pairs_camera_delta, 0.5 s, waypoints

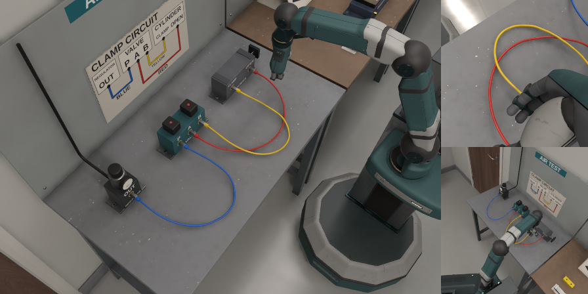R 214 -272 1426, 27 -3 96, -40 91 14, 42, tips 15 18 124, 21 75 125, 4 75 125. Base. Camera 1238, -1 -53 -85

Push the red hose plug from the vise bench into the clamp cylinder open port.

position x=+39 y=+17 z=-27 rotation rx=+0.0 ry=+0.2 rz=-0.7 grip=+1 thumb thumb_x=+0 thumb_y=-1 thumb_z=+0 index index_x=+0 index_y=+0 index_z=+0 middle middle_x=+0 middle_y=+1 middle_z=+0 | base forward=+1 left=+0 turn_left=+0.0
